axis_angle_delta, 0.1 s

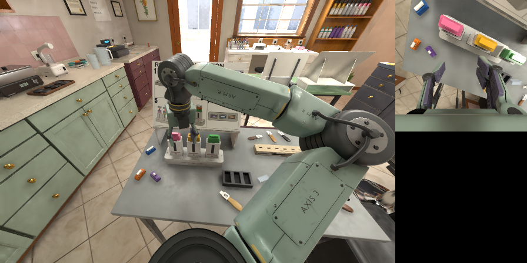R 595 54 197, 9 2 -100, 31 -95 1, 68. Base. Camera 240 0 537, 76 0 -65, 0 -100 0

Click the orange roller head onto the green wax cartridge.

position: -1.0 4.7 -2.3; rotation: 0.00 0.09 1.00 11.0
